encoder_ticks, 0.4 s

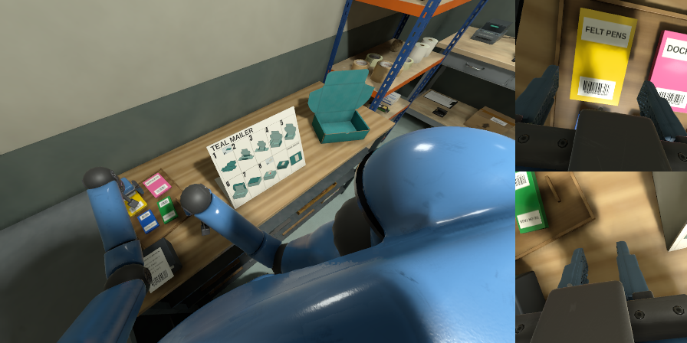R joints -34 7 122 -14 -107 27, 469 -17 132, 43 1 -90, 0 -100 -1, 36. L joints -1 31 79 -5 -92 16, 674 228 79, 29 9 -95, 28 -96 0, 94. Torso joints 711. Base. Camera 93 -37 768, 51 -30 -81, -51 -86 0
1662,2131,3437,1888,833,2357,36,2039,2397,2941,1988,998,2233,94,711,0,0,2048

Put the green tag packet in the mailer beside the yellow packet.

1662,2131,3436,1889,834,2357,36,2046,2420,2806,1990,1114,2236,94,711,0,0,2048
